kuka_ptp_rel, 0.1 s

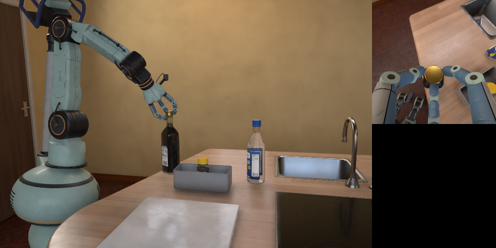R joints 55 -11 127 54 56 21, 331 -203 1163, 61 15 -78, -16 -94 -31, 33, tips 0 -26 147, 22 13 147, -18 11 147. Torso joints 280. Camera -232 -1350 1320, 48 86 -16, 87 -49 -2

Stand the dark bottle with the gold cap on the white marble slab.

GRIP(14.2)
SET_thumb({thumb_x 0.0, thumb_y 10.2, thumb_z -3.9})
SET_index({index_x -12.5, index_y -7.2, index_z -6.3})
SET_middle({middle_x 10.2, middle_y -5.7, middle_z -6.0})
